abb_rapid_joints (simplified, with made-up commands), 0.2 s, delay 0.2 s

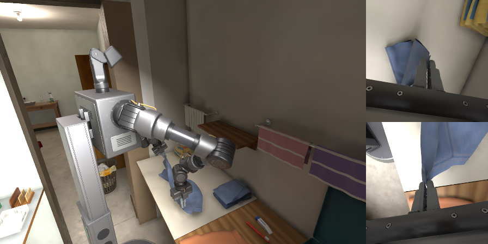R joints 60 54 -121 126 -45 -48 68, 250 -321 127, 5 1 -100, 98 -19 5, 3. L joints 9 14 -41 108 4 -88 114, 469 136 156, 41 2 -91, 88 -25 40, 4. Torso joints 932. Base. Camera -247 -925 874, 62 71 -33, 74 -67 -5
T_ROB_R: MoveAbsJ [59.6,53.7,-121.3,126.1,-45.2,-47.5,68.4], v10, fine, tool0;
T_ROB_R: g_MoveTo 3.1;
T_ROB_L: MoveAbsJ [9.4,14.5,-40.6,107.5,4.0,-87.6,114.4], v10, fine, tool0;
T_ROB_L: g_MoveTo 4.4;
Set_torso [932.3];
Set_base [0.0,0.0,0.0];

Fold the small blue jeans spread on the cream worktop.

T_ROB_R: g_MoveTo 4.6;
T_ROB_L: MoveAbsJ [3.9,16.9,-40.7,108.8,5.0,-86.3,114.4], v200, fine, tool0;
T_ROB_L: g_MoveTo 6.7;
Set_base [0.1,0.0,0.0];
